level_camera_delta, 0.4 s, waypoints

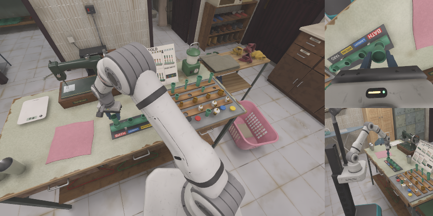R -276 671 461, 0 100 -1, -100 0 6, 40. Camera 805, 0 78 62, 100 0 0

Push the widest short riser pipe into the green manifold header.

R498512500501499500490
